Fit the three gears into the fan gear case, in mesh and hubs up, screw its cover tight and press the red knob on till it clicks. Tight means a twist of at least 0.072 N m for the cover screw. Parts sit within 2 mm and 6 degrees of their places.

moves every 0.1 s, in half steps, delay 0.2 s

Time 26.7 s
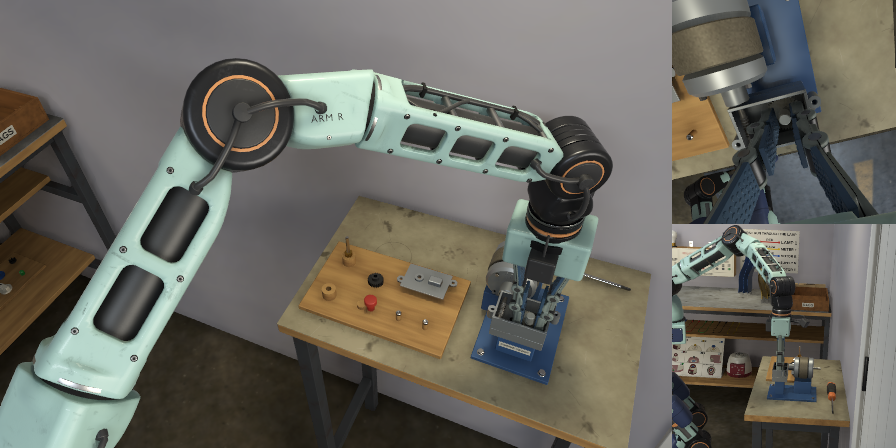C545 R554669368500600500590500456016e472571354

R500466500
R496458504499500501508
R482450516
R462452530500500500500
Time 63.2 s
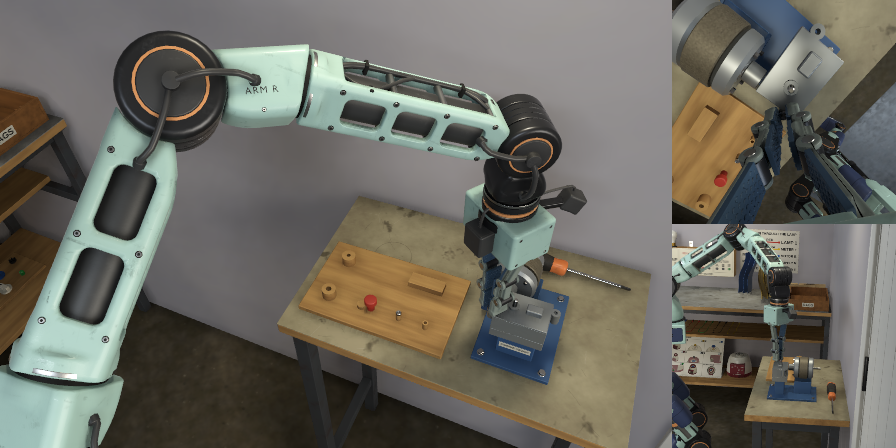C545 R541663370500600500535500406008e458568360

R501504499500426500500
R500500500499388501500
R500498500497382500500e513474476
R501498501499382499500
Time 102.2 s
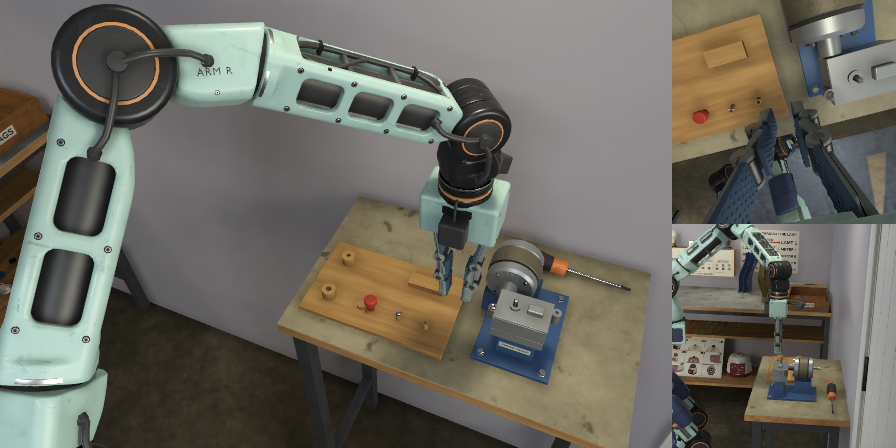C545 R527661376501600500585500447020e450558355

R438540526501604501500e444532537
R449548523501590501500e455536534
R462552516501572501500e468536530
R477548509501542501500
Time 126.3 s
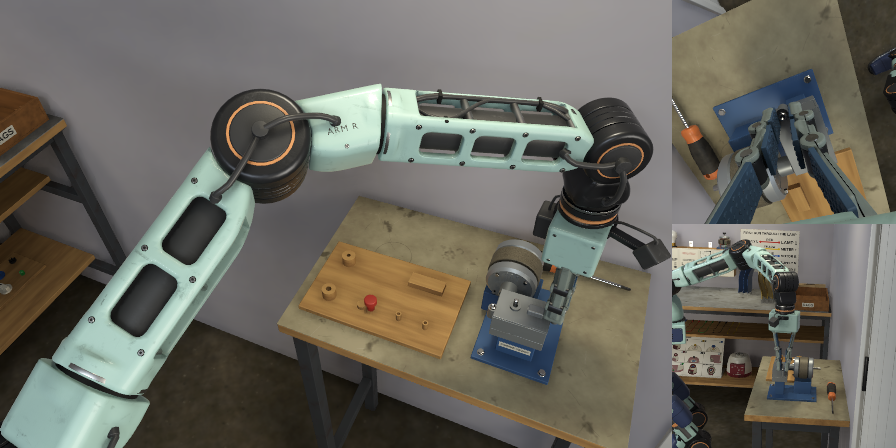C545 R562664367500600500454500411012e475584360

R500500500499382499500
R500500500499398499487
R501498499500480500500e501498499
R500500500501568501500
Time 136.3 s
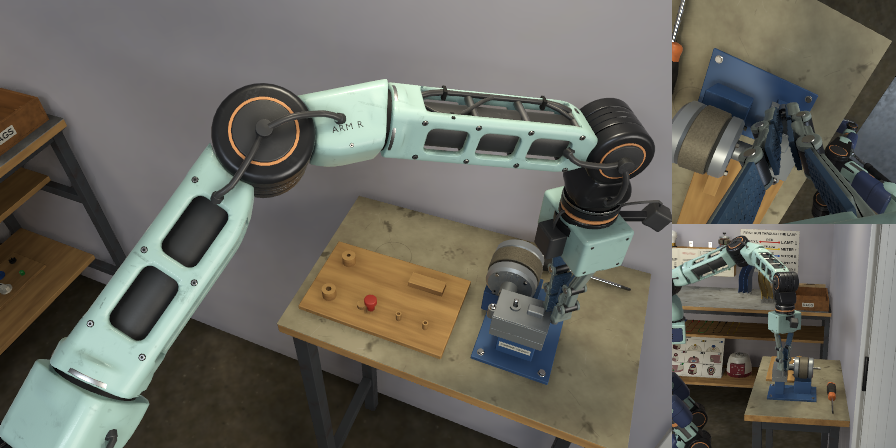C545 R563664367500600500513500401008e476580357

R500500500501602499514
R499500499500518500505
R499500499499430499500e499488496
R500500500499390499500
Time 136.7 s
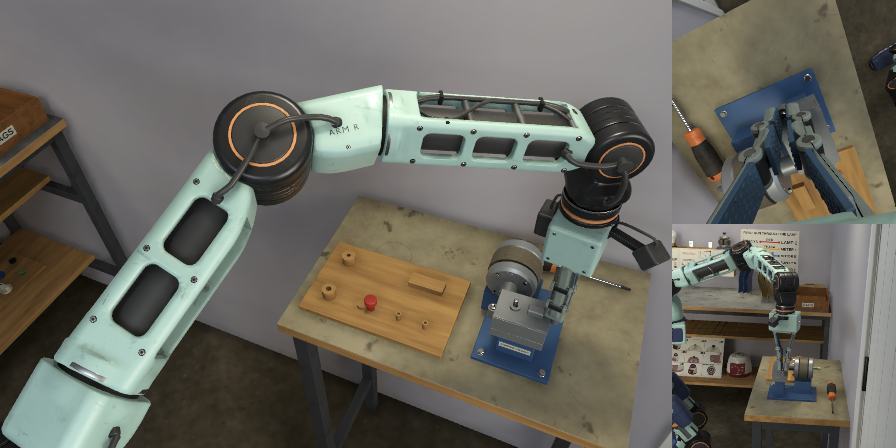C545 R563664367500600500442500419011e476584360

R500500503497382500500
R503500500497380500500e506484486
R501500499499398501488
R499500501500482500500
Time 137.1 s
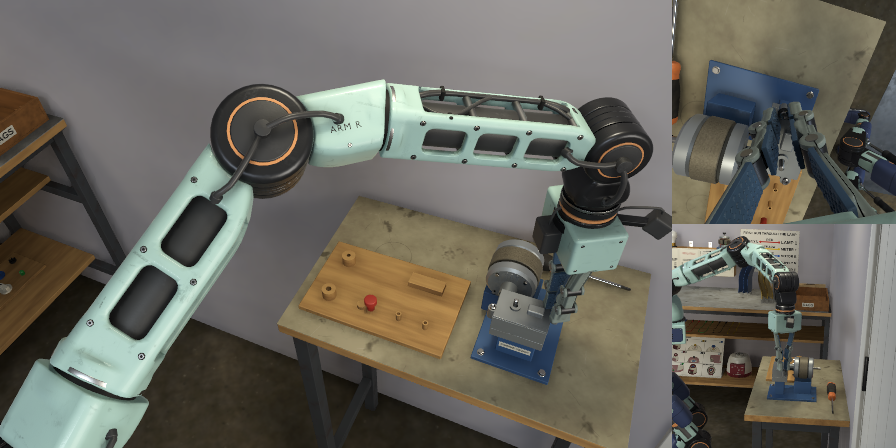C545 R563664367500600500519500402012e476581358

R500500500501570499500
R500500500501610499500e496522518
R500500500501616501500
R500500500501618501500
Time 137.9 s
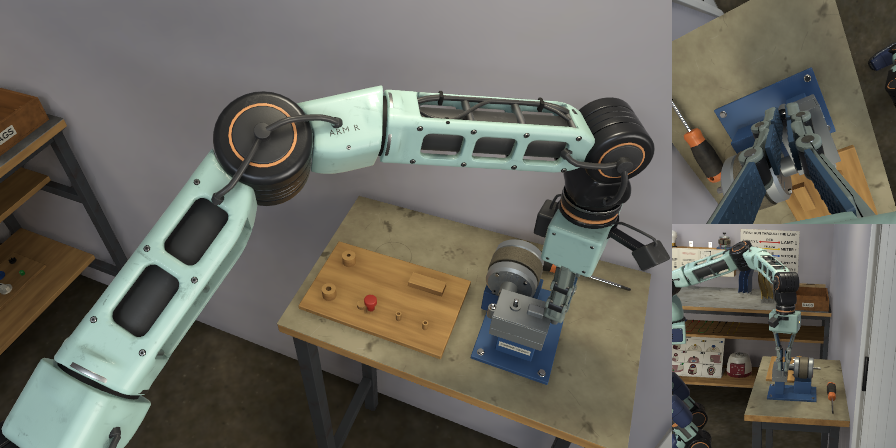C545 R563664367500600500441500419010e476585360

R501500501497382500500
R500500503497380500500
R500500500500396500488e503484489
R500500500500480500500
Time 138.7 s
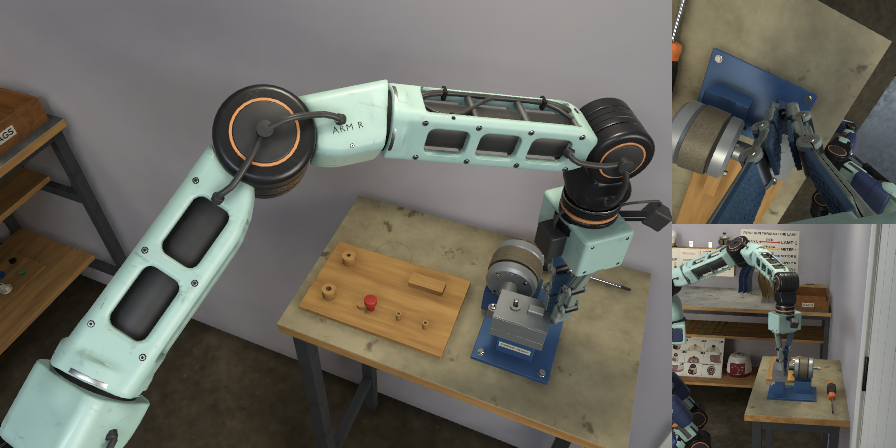C545 R563664367500600500513500401008e476580357

R500500500500602500514
R500500500500518500505
R500502500500430500500e500492494
R499500499499390499500
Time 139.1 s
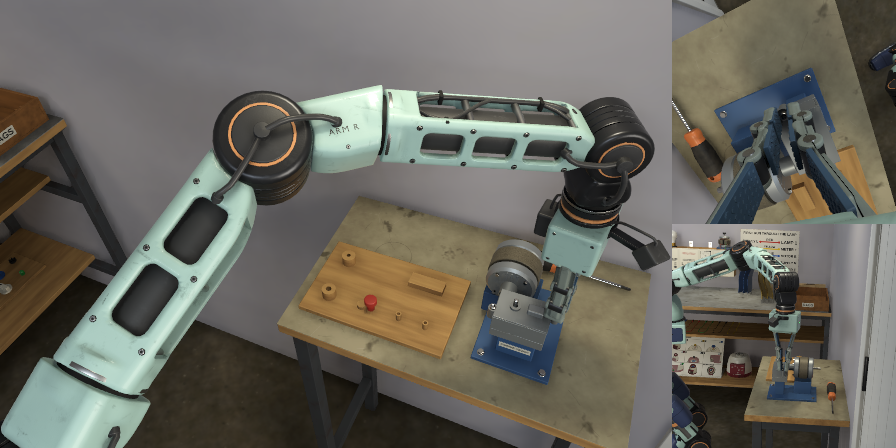C545 R563664367500600500442500419014e476584360

R500500500497382500500
R501500499497382500500e507482484
R501500499499398501488
R499500501500480500500
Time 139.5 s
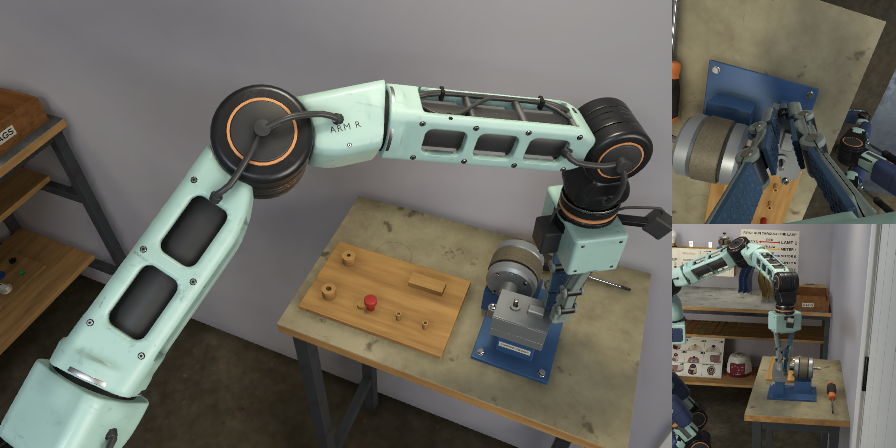C545 R563664367500600500518500402012e476581358

R500500500501570499500e496512513
R500500500501610499500
R500500500501618501500
R500500500503620500500e497522514
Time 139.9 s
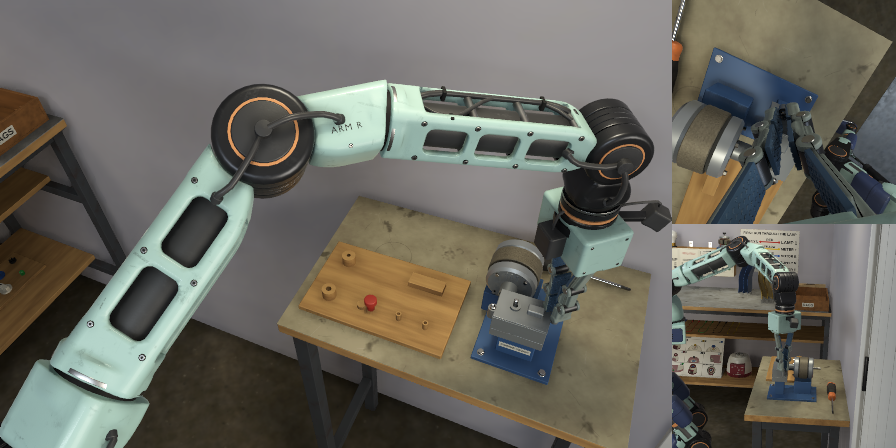C545 R563664367500600500513500401008e476580357

R500500500501604499514
R500500500500520500505
R500500500500430500500e501488493
R500500500499390499500
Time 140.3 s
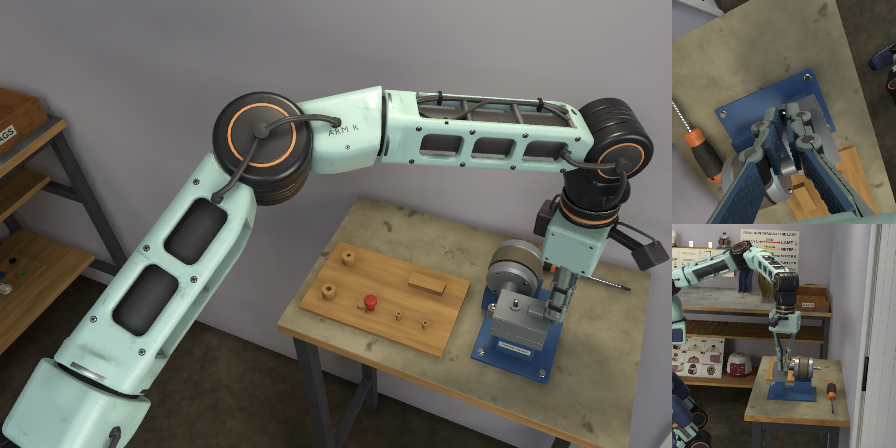C545 R563664367500600500442500419007e476585360

R500500500497380500500
R500500500497380500500e506482486
R500500500499390501500
R500500500500432500500
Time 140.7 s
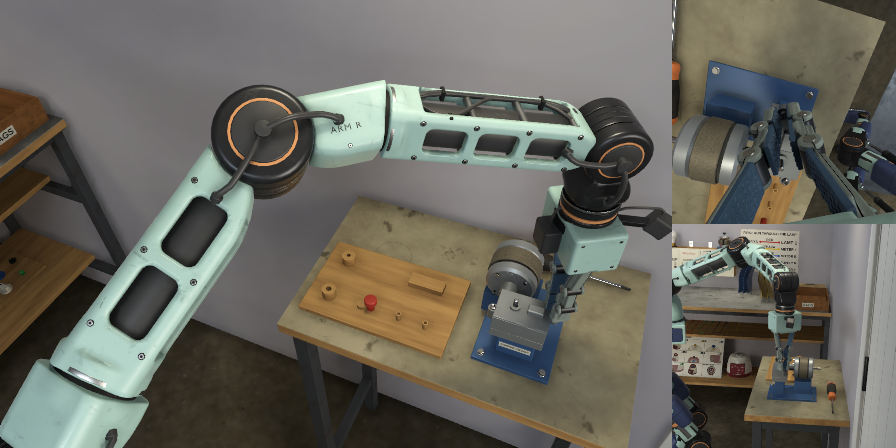C545 R563664367500600500519500402013e476581358

R501500499500476500500
hold
hold
R499500499500550500487e494512511
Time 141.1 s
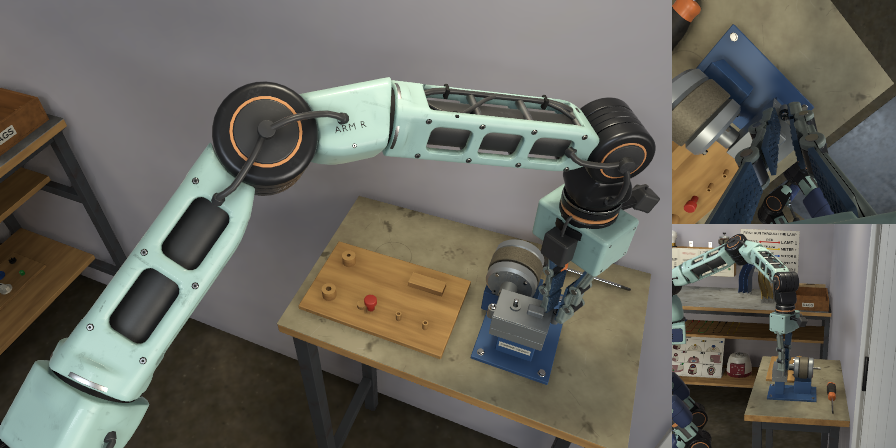C545 R563664367500600500557500418013e477579356

R499500499501600499500
R500502503503616500500
R500500500503616500500e499522516
R500500500501618501500
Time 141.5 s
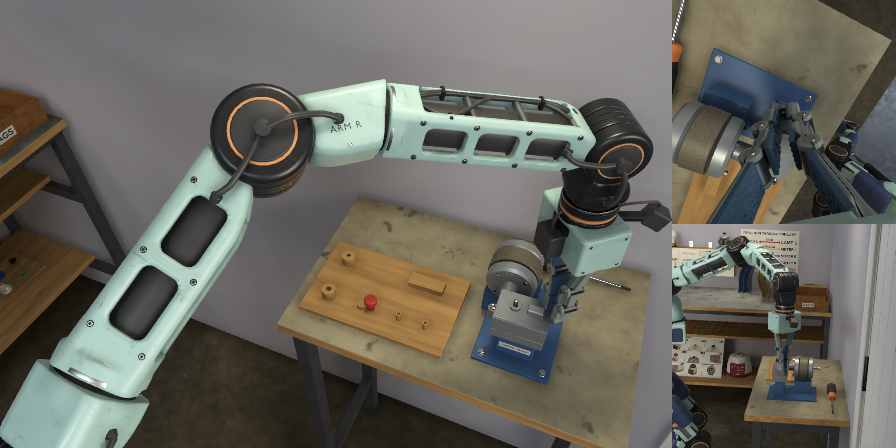C545 R562664367501600500513500401008e476580358

R500500500500602500505
R500500500500520500500
R500502500499432499500e499490496
R500500500499390499500
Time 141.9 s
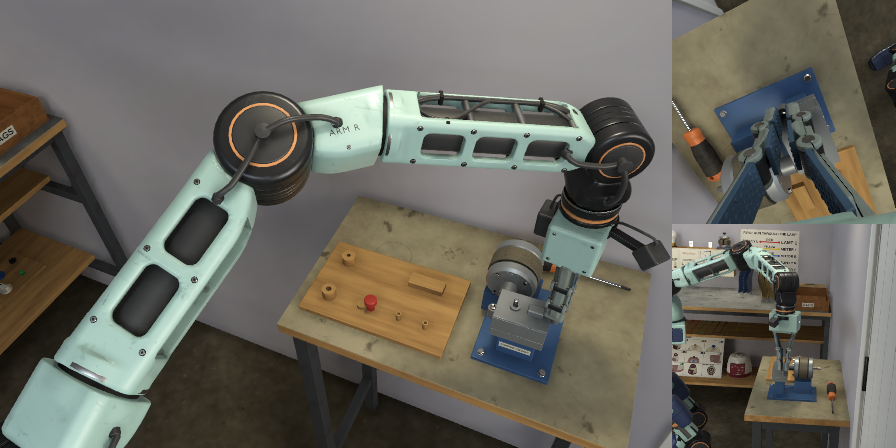C545 R563664367500600500442500418011e476584360

R500500500497380500500e503484489
R501500499499380501500
R500500500499398501487
R500500500500482500500e500498500
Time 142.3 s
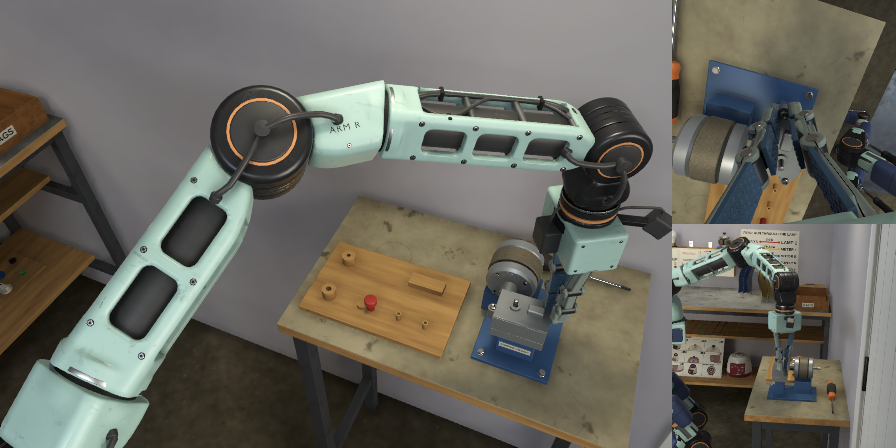C545 R563664367500600500519500402013e476581358

R500500500501570499500
R500502500501610499500
R500502500501618501500e497524514
R500502500501618501500
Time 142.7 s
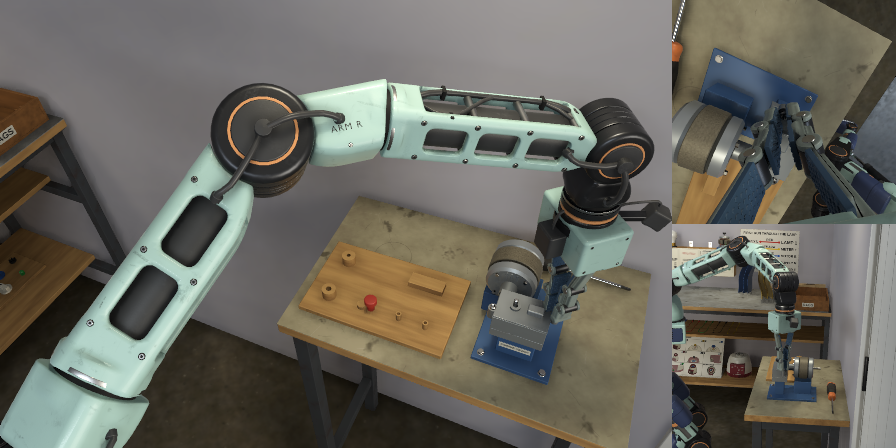C545 R563664367501600500513500401008e476580357

R500502500501604499514
R500502500500520500505e496506504
R500502500500430500500
R500502500497388500500
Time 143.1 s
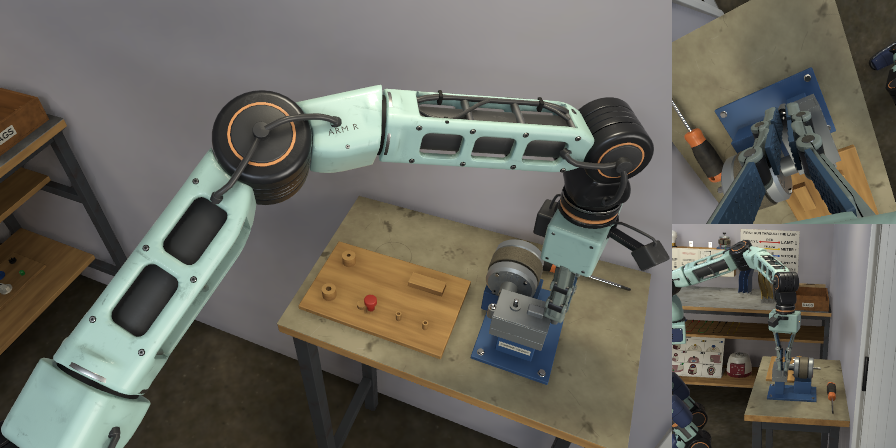C545 R563664367500600500442500419011e476584360

R501500499497382500500e503484489
R501500499497380500500
R501500499500398500487
R499500499500480500500e501498499
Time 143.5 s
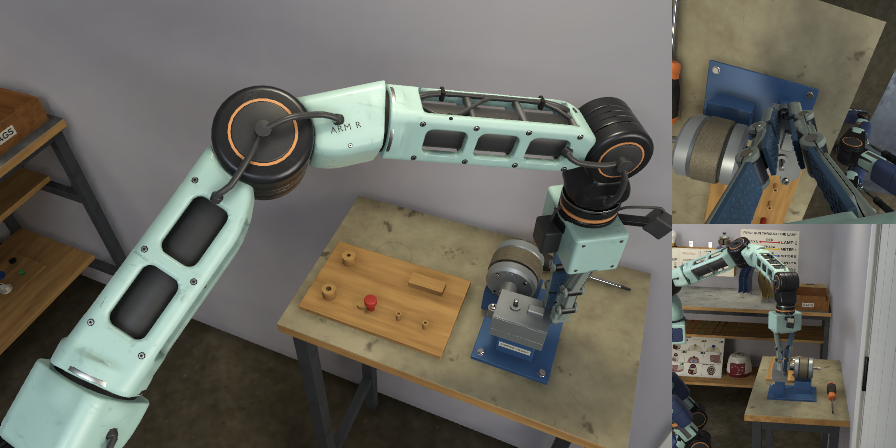C545 R563664367500600500518500402013e476581358

R500500500500570500500
R500500500500612500500
R500500500503618500500e496522516
R500500500503618500500
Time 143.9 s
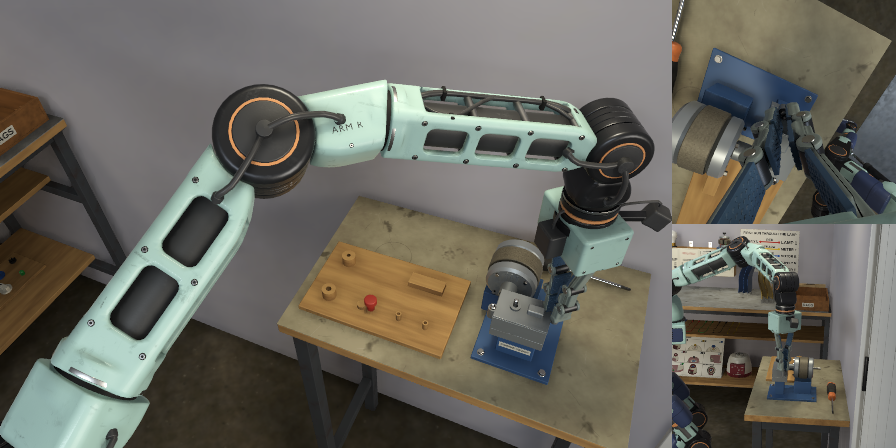C545 R563664367500600500513500401008e476581358

R500500500501602499514
R500500500500520500505
R500502500499430501500e500494494
R500502500497388500500
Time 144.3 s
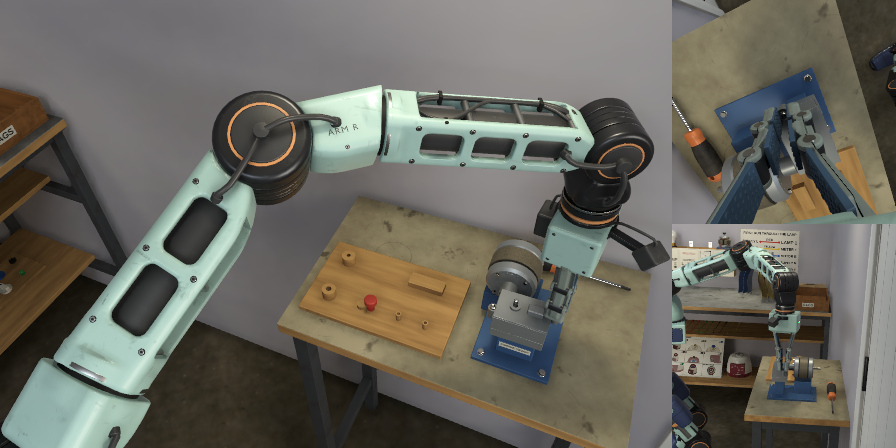C545 R563664367500600500442500419013e475584360

R500500500499382499500
R500500500500382500500e503480486
R501500499499400501487
R500500500497480500500
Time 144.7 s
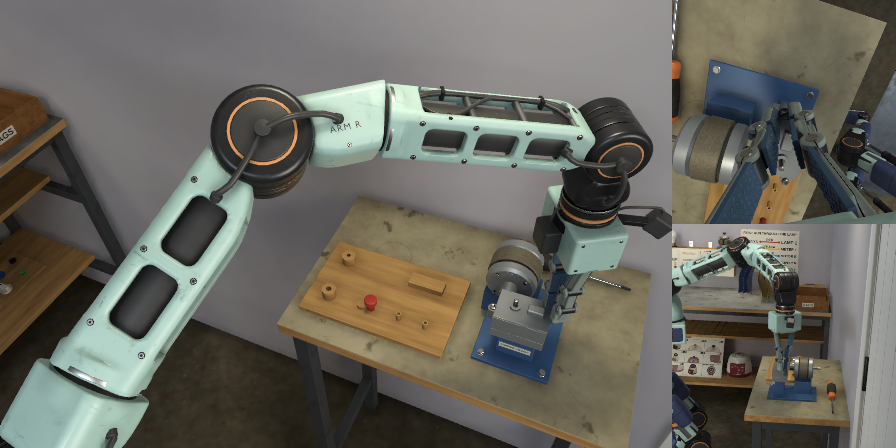C545 R563664367500600500519500402013e476581358

R500500500500570500500
R500500500501612499500e494520517
R500500500503618500500
R500500500503618500500
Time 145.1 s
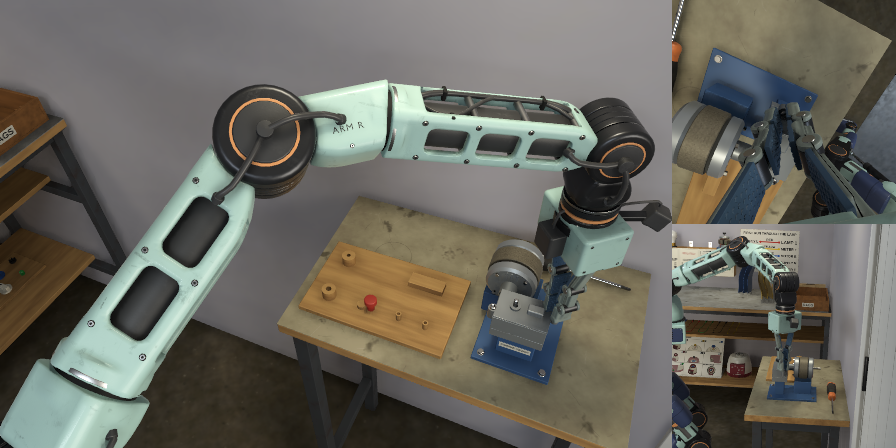C545 R563664367500600500513500401008e477581357

R500500500501600499514e496518513
R500500500500520500505
R500500500500430500500
R500500500500388500500e503482489
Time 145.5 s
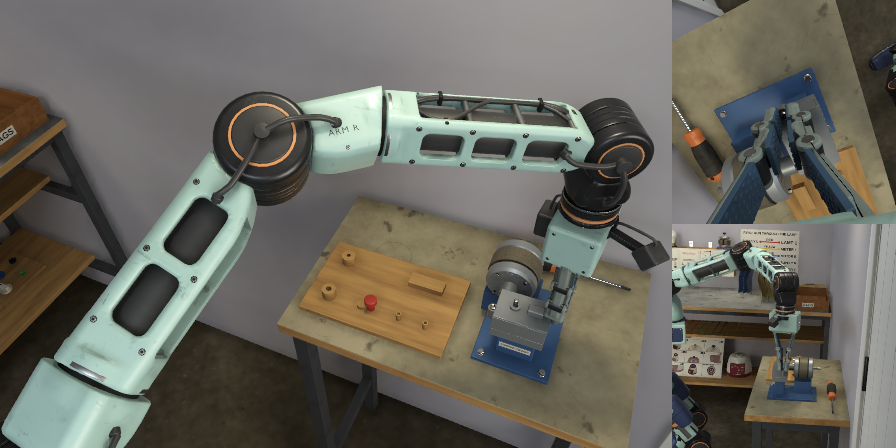C545 R563664367500600500442500419008e476585360

R500500500497382500500
R500500500497380500500
R500500500499398499487e503482489
R500500500500480500500
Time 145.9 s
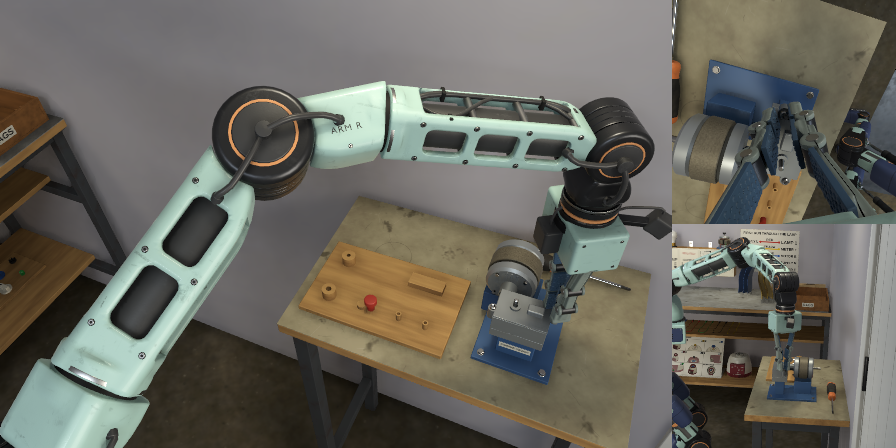C545 R563664367500600500518500402013e476582358

R500500500500570500500
R500500500503610500500e494522517
R500500500503618500500
R500500500500618500500
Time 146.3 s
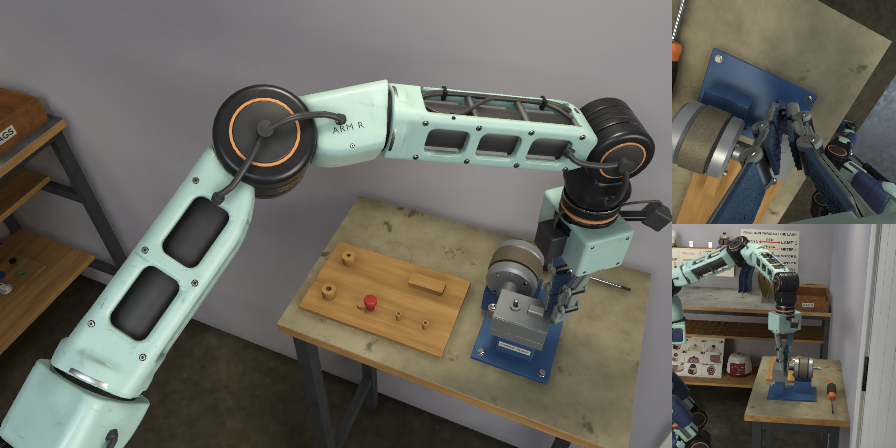C545 R563664367500600500513500401008e476581357

R500500500500602500514
R499500499500520500505e496504504
R499502499500430500500
R500502500500390500500
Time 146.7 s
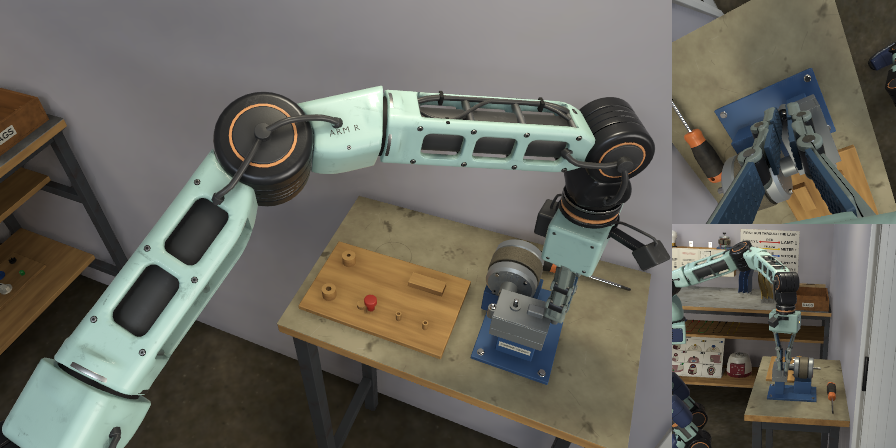C545 R563664367500600500442500419013e476585360

R501500499499382499500e503482489
R503500500497382500500
R501500501497390500500
R500500500500432500500
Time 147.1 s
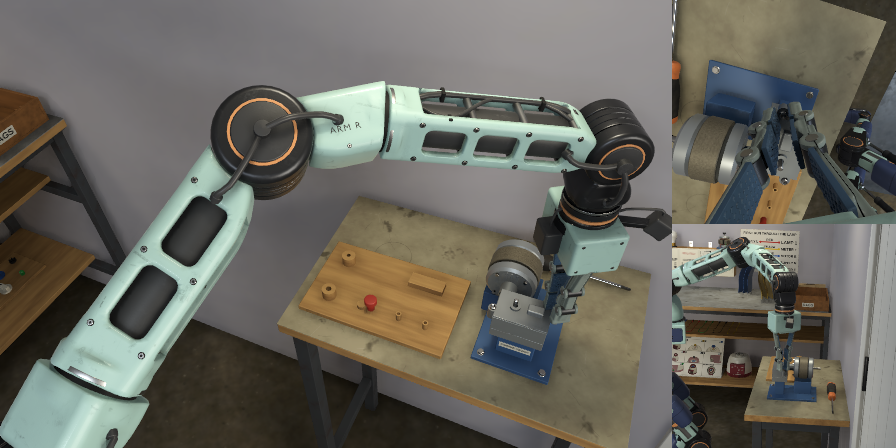C545 R563664367500600500519500402013e476581358

R499500499500476500500
hold
hold
R499500499500550500487e496514513
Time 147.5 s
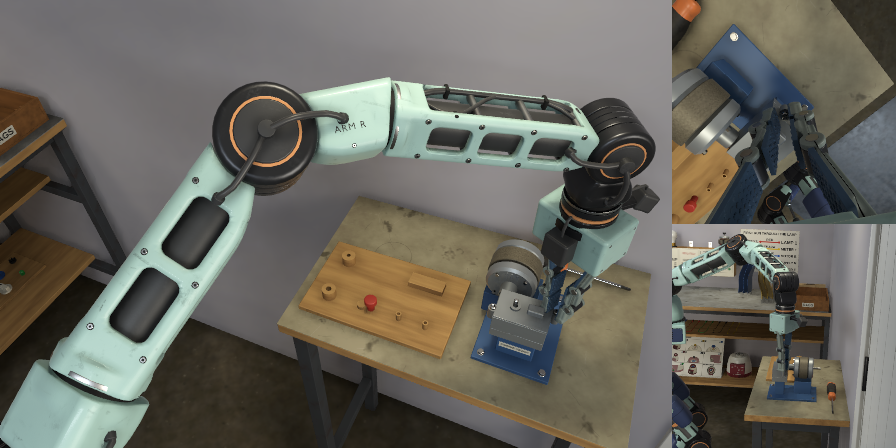C545 R563664367500600500557500418013e477579356

R499502499500600500500
R499502501501618499500
R500502500503618500500e497522514
R500502500503618500500
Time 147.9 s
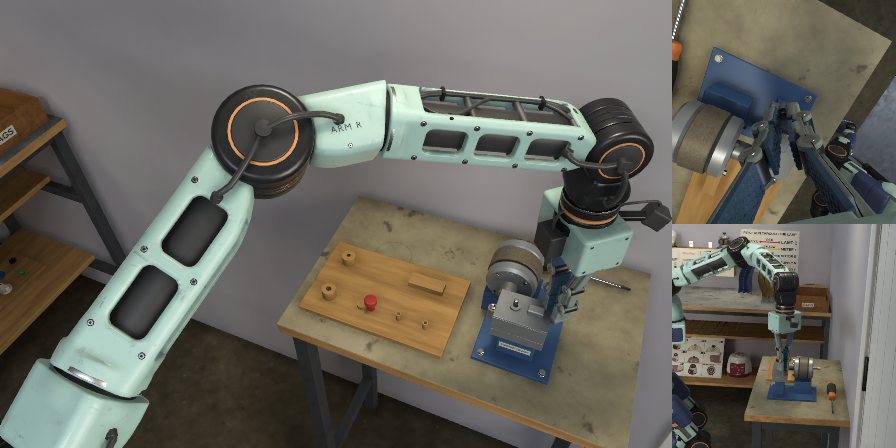C545 R562664367500600500513500401008e476581358

R500502500500602500505
R500500500500520500500
R501500499500430500500e501492496
R500502497497388500500
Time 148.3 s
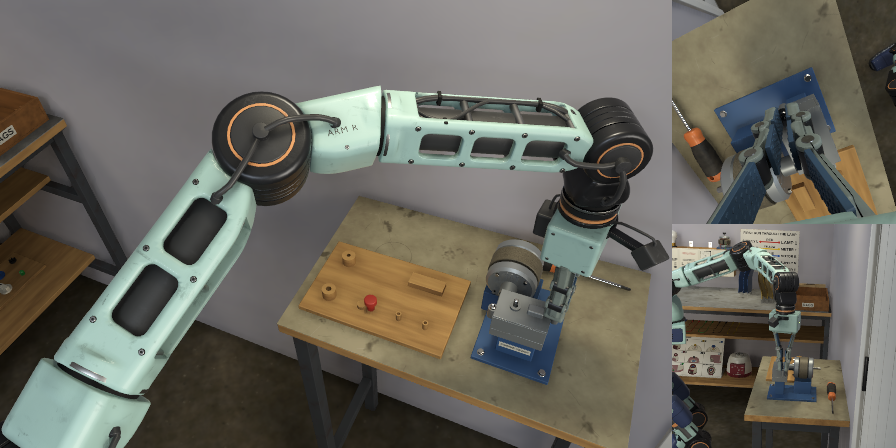C545 R563664367500600500442500419009e475585360

R500502500497382500500
R501500501499382501500
R500500500499398501487e504486487
R500500500500478500500
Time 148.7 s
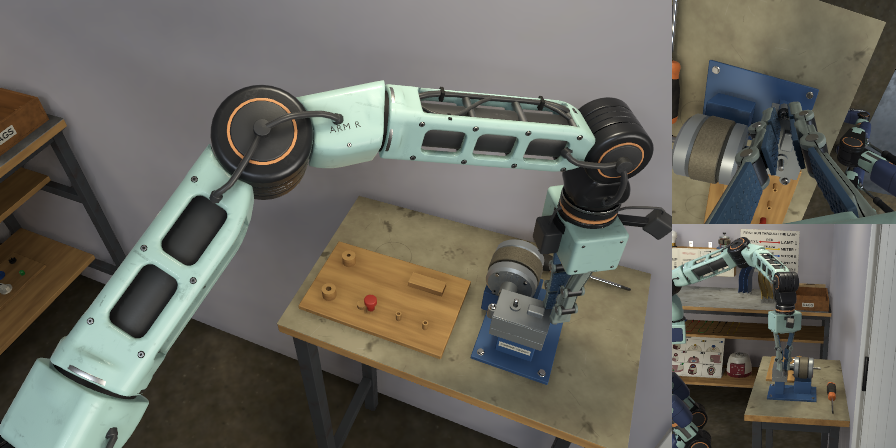C545 R563664367500600500518500402013e476582358

R499500501501566499500
R500500500501608499500e492520517
R500500500500616500500
R500500500501614501500
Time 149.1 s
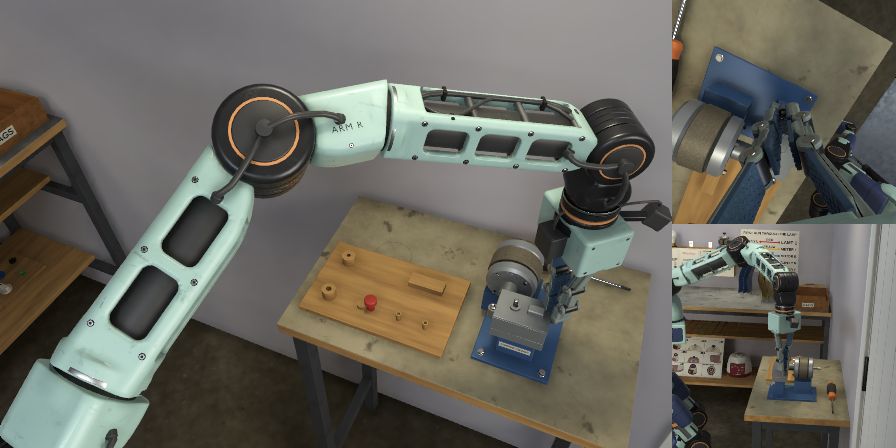C545 R563664367500600500515500401008e476580358

R500500500503600500515
R500500500500520500505e496506504
R500500500499432499500
R500502500499390499500
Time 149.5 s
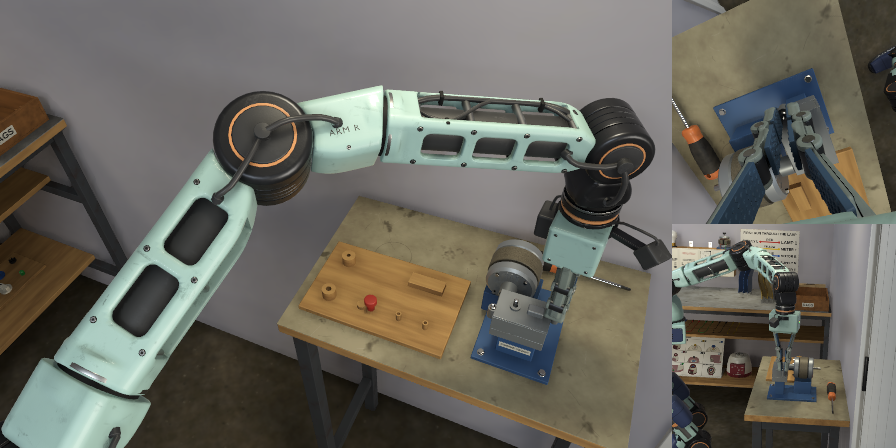C545 R563664367500600500444500417012e476584360

R501500499497386500500e504484487
R501500499497386500500
R500500500499394501500
R499500499499434501500e503492494
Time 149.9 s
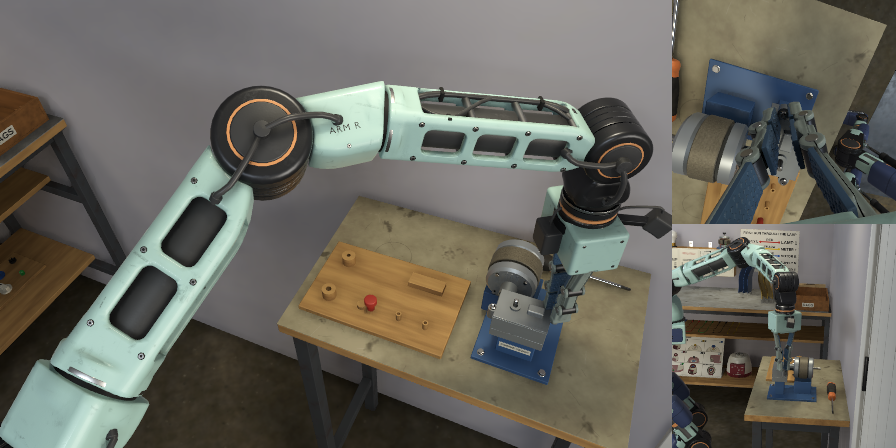C545 R563664367501600500520499402012e476582358

R500500500500476500500
hold
hold
R500500500500504500488
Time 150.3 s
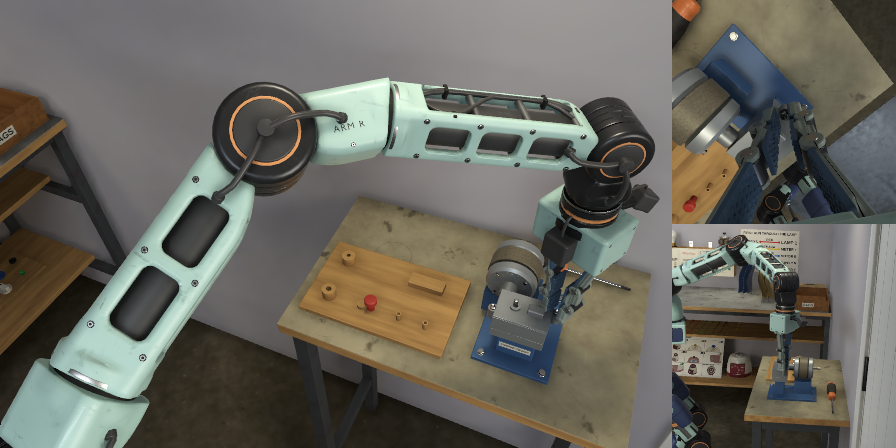C545 R563664367500600500558500418012e477579357

hold
R500500500500504500500
R497500500500508500500
R497500500500526500500
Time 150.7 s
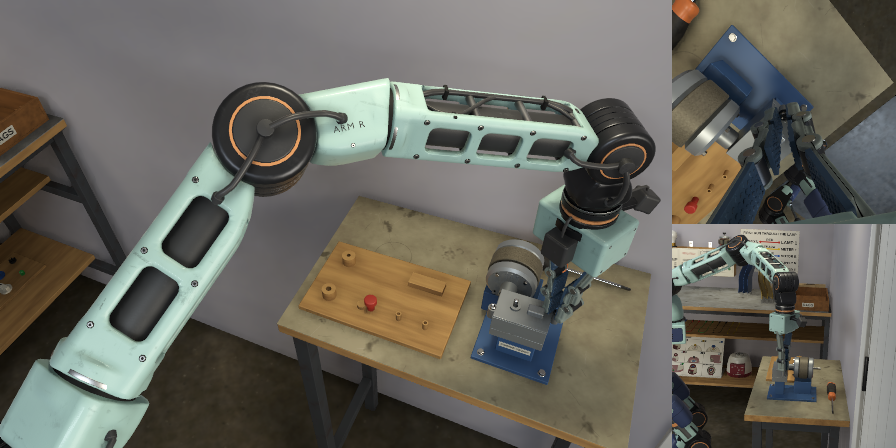C545 R563664367500600500556500417008e477579357

R497500500500546500500
R497500500501554501500
R497500500501556501500
R497500500501556501500e499516510
